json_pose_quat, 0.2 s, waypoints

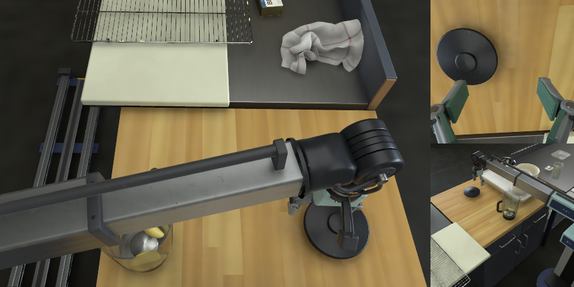R 221 -906 143, 0 1 -100, 3 100 1, 90. Base. Camera -13 -676 792, 50 -5 -86, -2 -100 5
{"arm": {"position": [0.221, -0.906, 0.143], "rotation": [0.001, 0.015, 1.000, 0.005], "gripper": 0.090}, "base": [0.000, 0.000, 0.000]}

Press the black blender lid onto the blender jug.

{"arm": {"position": [0.227, -0.963, 0.096], "rotation": [0.002, 0.015, 1.000, 0.003]}}
